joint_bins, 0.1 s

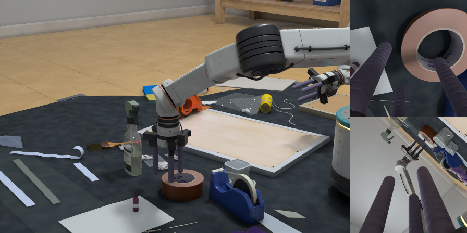R joints 71 59 79 118 11 -21 152, 504 9 229, 17 97 -17, -3 -17 -99, 40. L joints 118 78 34 88 -62 -72 -155, 513 602 81, 0 0 -100, 0 -100 0, 72. Torso joints 30. Camera -656 1520 753, 74 -60 -31, -63 -78 -1

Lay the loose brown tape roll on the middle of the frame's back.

128 128 128 128 128 128 128 88 121 124 127 125 129 137 124 158 128
